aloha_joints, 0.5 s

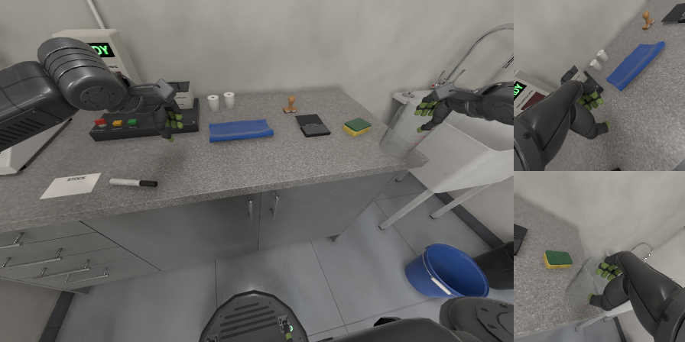R joints 52 103 -37 108 60 -53 50, 459 -579 155, 33 -18 -93, 82 -44 37, 44, tips 15 17 124, 21 76 125, 4 76 125, -12 76 121, -27 78 109. L joints 104 43 -80 106 67 -73 50, 551 120 139, 13 -4 -99, -95 28 -14, 37, tips 15 -20 124, 21 -73 125, 4 -73 125, -12 -74 122, -28 -75 109. Torso joints 237. Camera 119 -18 414, 66 -15 -74, -20 -98 2
[1.819, 0.746, -1.404, 1.850, 1.170, -1.270, 0.874, 0.39, 0.015, -0.020, 0.124, 0.021, -0.073, 0.125, 0.004, -0.073, 0.125, -0.012, -0.074, 0.122, -0.028, -0.075, 0.109, 0.915, 1.790, -0.648, 1.888, 1.043, -0.931, 0.877, 0.45, 0.015, 0.017, 0.124, 0.021, 0.076, 0.125, 0.004, 0.076, 0.125, -0.012, 0.076, 0.121, -0.027, 0.078, 0.109, 0.237]

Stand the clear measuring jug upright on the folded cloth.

[1.819, 0.746, -1.404, 1.850, 1.170, -1.270, 0.874, 0.39, 0.015, -0.020, 0.124, 0.021, -0.072, 0.125, 0.004, -0.072, 0.125, -0.012, -0.073, 0.122, -0.028, -0.075, 0.109, 0.894, 1.809, -0.751, 1.916, 0.952, -0.840, 0.984, 0.31, 0.015, 0.025, 0.124, 0.021, 0.069, 0.125, 0.004, 0.068, 0.125, -0.012, 0.069, 0.121, -0.027, 0.070, 0.109, 0.237]
